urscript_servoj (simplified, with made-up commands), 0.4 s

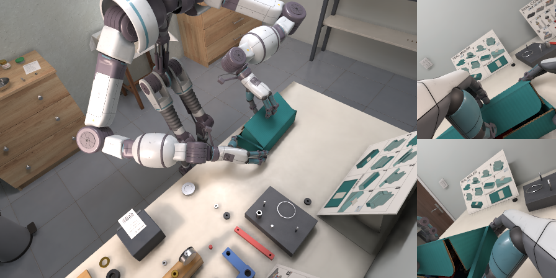R joints 20 47 -22 112 79 -28 34, 600 -145 44, 3 89 -46, 100 -4 0, 119, tips 22 -20 148, 29 131 153, 6 126 156. L joints 83 34 -90 132 14 -97 91, 567 -15 127, 24 0 -97, -97 2 -24, 45, tips 21 -25 153, 29 -90 154, 6 -91 154. Torso joints 511. Base. Camera 946 -709 907, -47 44 -77, 76 64 -10
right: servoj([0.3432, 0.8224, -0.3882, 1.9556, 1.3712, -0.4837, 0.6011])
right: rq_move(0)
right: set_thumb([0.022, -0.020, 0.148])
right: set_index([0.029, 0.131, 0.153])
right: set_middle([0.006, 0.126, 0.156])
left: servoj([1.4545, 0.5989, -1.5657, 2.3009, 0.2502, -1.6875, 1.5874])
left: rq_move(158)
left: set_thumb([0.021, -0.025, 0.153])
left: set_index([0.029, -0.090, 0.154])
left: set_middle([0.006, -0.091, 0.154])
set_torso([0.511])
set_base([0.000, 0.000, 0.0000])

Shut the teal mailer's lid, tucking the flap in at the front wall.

right: servoj([0.3445, 0.8225, -0.3869, 1.9578, 1.3691, -0.4828, 0.6005])
right: rq_move(13)
right: set_thumb([0.020, -0.012, 0.149])
right: set_index([0.029, 0.118, 0.157])
right: set_middle([0.006, 0.121, 0.156])
left: servoj([1.4576, 0.6010, -1.5754, 2.2808, 0.2574, -1.6615, 1.5920])
left: set_thumb([0.021, -0.027, 0.153])
left: set_index([0.030, -0.091, 0.155])
left: set_middle([0.006, -0.092, 0.154])
set_torso([0.510])
set_base([0.000, 0.000, 0.0002])
